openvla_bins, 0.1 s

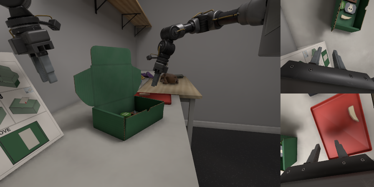R 82 -55 888, -29 93 22, 29 -13 95, 48. L -260 -44 435, 18 90 40, 79 12 -61, 36. Base. Camera 1052, 1 -97 -22

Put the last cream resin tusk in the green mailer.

121 127 145 129 123 124 111 128 128 128 128 128 128 84 128 128 128
